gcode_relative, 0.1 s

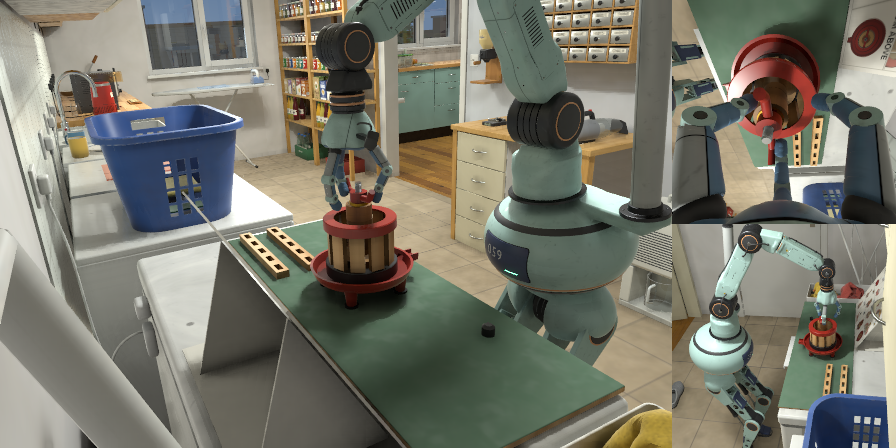R 467 71 203, -1 -1 -100, 87 -50 0, 71, tips 0 -42 146, 37 22 146, -41 19 147. Base. Camera 809 881 473, -33 -88 -34, -93 37 -6

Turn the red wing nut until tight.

G91 G1 X-0.7 Y0.9 Z14.7 A0.1 B-0.1 C0.2 S80.8
M100 (thumb) 0.0 -1.4 -0.1
M100 (middle) -1.0 -0.5 -0.3
